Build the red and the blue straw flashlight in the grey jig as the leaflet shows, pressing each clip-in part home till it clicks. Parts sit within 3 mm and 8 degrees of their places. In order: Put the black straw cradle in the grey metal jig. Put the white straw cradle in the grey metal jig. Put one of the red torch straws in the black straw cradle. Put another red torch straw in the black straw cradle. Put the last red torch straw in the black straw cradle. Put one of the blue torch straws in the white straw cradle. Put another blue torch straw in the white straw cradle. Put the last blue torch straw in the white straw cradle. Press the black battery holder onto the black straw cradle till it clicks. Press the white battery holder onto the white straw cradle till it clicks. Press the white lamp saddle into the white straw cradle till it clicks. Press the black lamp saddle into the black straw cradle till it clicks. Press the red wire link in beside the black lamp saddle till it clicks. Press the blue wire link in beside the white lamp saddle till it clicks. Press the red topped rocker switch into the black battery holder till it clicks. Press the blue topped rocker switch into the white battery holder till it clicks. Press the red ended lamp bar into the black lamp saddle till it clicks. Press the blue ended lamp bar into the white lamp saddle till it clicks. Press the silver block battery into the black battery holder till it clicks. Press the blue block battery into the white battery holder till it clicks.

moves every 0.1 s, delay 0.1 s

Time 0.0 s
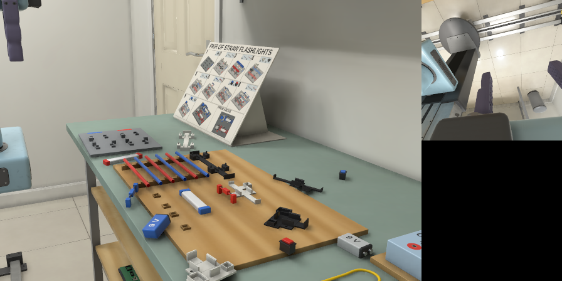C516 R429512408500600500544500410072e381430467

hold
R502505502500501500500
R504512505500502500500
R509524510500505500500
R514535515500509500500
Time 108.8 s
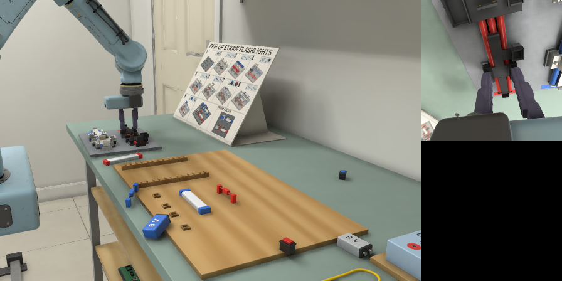C516 R443576556499600500409499459026e397469518

R500505500
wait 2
R500503500
R501501500500500500514
R501500500500500500506
hold
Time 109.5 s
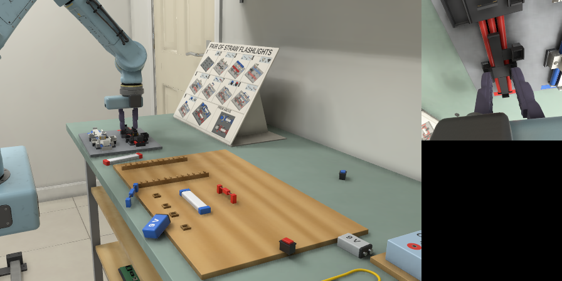C516 R443576556499600500409499459032e397469518

R500500500
hold
R501498501
R501495501
R501490500
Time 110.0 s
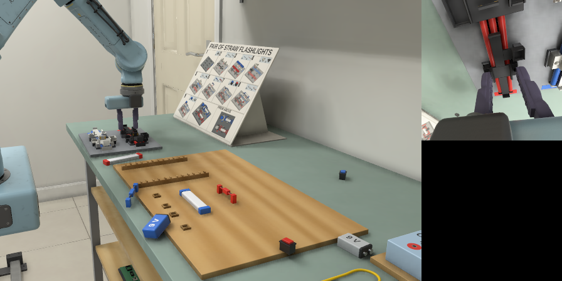C516 R444575556499600500409499459032e397468518

R502485498
R507486489
R513490478
R521494464
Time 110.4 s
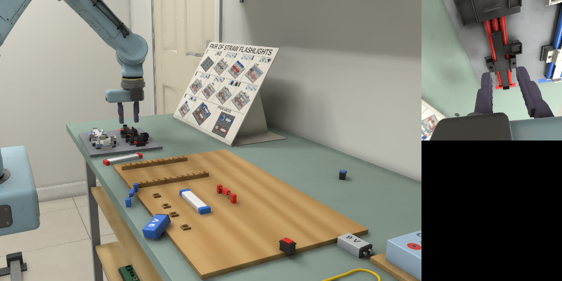C516 R446570553499600500409499459032e399464514

R526496453
R530498446500499500500
R532499444
R532500444500499500500
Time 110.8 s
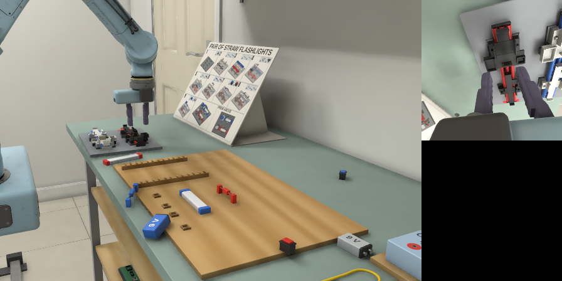C516 R457568532499600500409499458032e410457505

R531500445500499500490
R532500445500499499500
R533499445500499499500
R532500444499498500500
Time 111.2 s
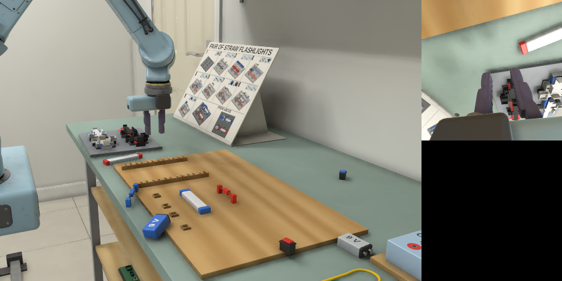C516 R470568511500600501410500457022e420454497

R531501444
R530501444500499500500
R531500444500499500500
R532501445
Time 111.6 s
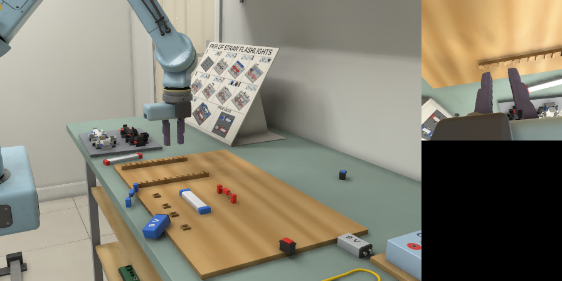C516 R485568484500600501411500454022e436453481

R532501444500499500500
R531500445
R530500446500499500500
R527501451
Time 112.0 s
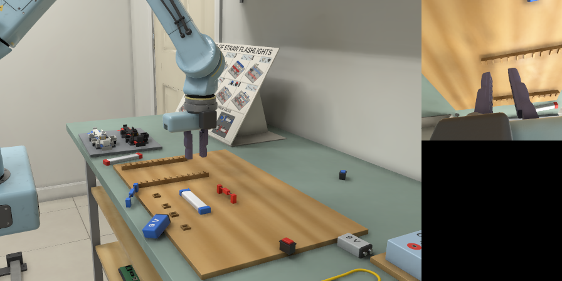C516 R497568463499600501412500453022e446455471

R524502456
R519504465499499499500
R516506472
R510507483
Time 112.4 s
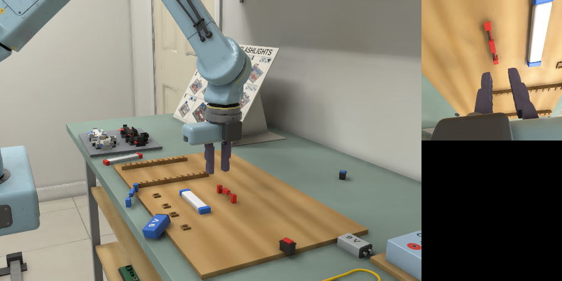C516 R509570442500600500412500452022e456460458

R505507492
R502505497
hold
hold
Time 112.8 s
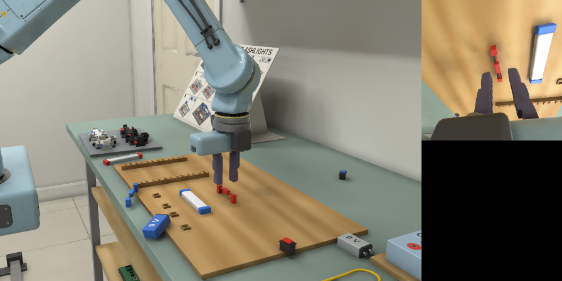C516 R511572439500600500412500452022e458461457

hold
R499502501500500500494
R499505502
R499507502
R499507501
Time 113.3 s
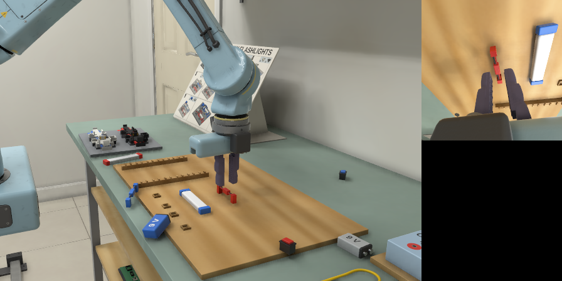C516 R510574439500600500412500452016e459462457

R499507500
R499507500
R499506499
R498504498
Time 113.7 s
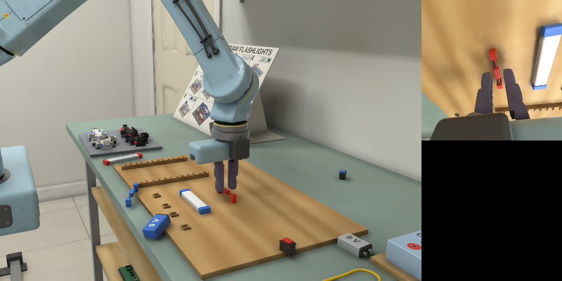C516 R510577439500600500412500452016e460464457

R498503499
R499502500
hold
R500500500500500500484
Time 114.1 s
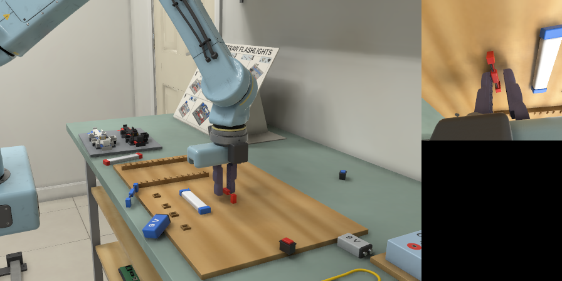C516 R509578439500600500412500452016e460464457

hold
hold
hold
hold
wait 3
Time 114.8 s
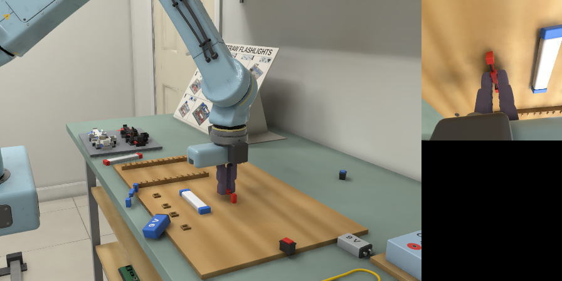C516 R509578439500600500412500452007e460464457

hold
hold
R499494500
R499486501
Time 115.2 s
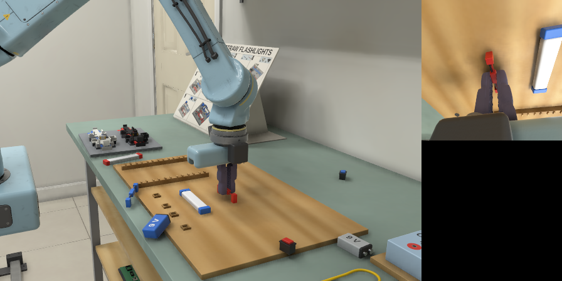C516 R509577439500600500412500452007e460463457

R494480508
R488479518500501500500
R478484533
R470490545
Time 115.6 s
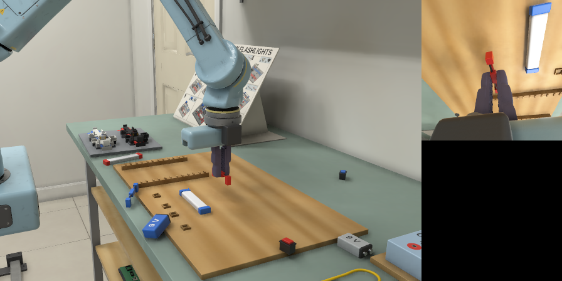C516 R504569447500600500412500453007e452457462

R465495553500501500500
R464498555
R464499555500501501500
R464499554
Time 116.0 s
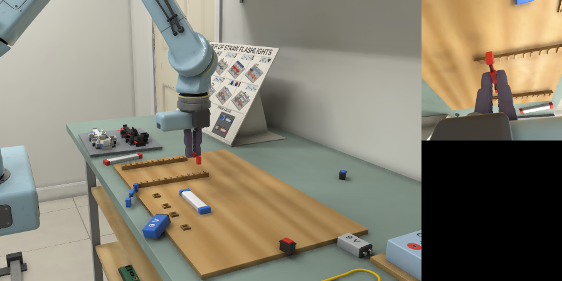C516 R490568467500600500411500454007e442452472

R464499554500501500500
R464499555501502500500
R464500555
R466501553500501500500
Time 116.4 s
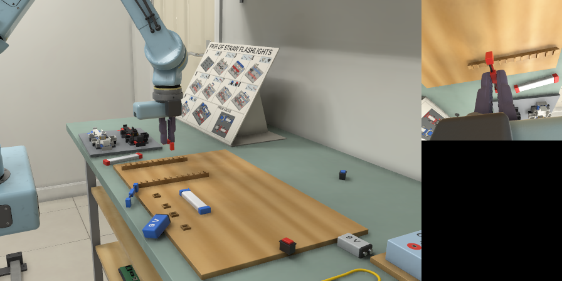C516 R475567491500600500410500456007e429450484

R465501555500501500500
R464500556500501500500
R464500554500501500500
R463500553
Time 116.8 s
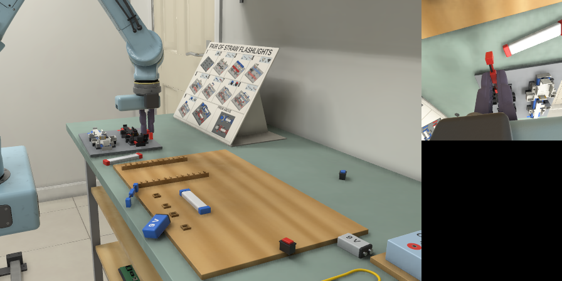C516 R457567517500600500410500457007e410452499

R467501548501501500500
R471502544
R477503535
R482504528500500500500
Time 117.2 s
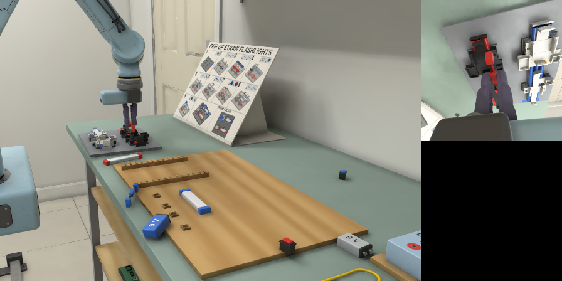C516 R444568536500600500409500458007e399456507

R488506517
R494508508
R498506502
R500502500
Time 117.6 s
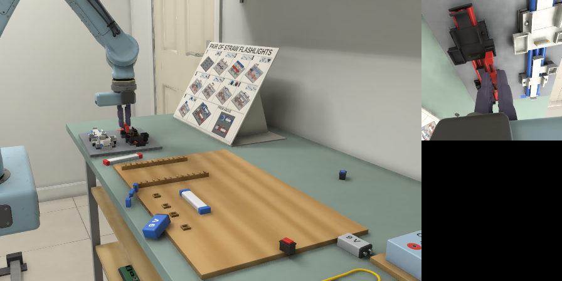C516 R441571541500600500409500458007e397458510

hold
hold
R500502500500500501500
R500505500
R501505500
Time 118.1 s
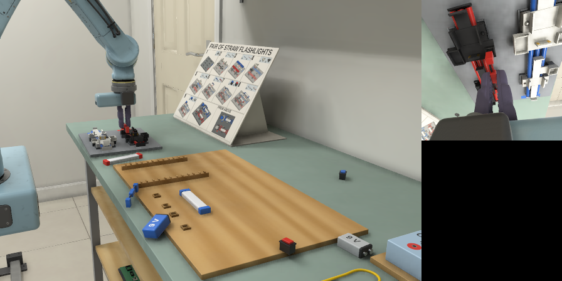C516 R441571541499600500409500459007e397459510

R500504501
R500504501500501500500
R500505500
R500504500
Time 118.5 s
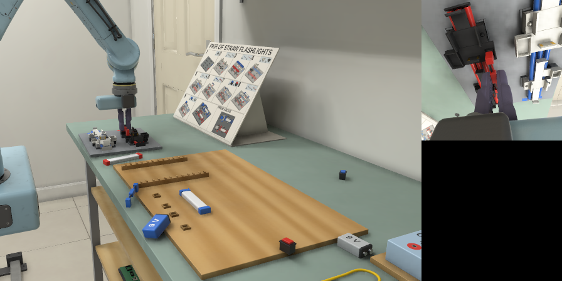C516 R441573541499600500409499459007e398460511

R500504500
R500504500
R500505500
hold
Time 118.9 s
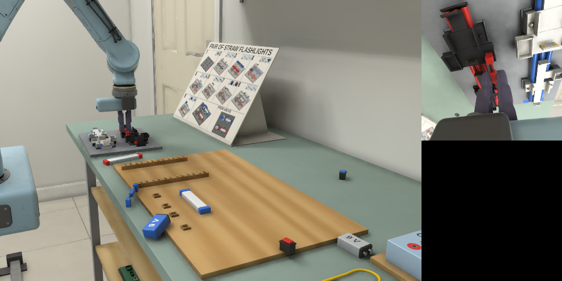C516 R441574541499600500409500459007e398460511

hold
R500503500
R500501500500500500515
R500500500500500500506
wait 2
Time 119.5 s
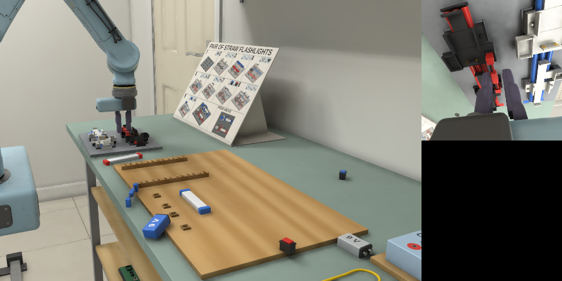C516 R441574541499600500409500459020e398460511

hold
hold
hold
R501498500
R501495500
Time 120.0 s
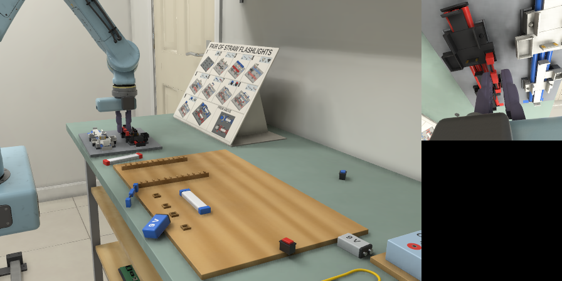C516 R441574541499600500409500459013e398460511

R501490500
R501485499
R504485488
R507488474500502500500
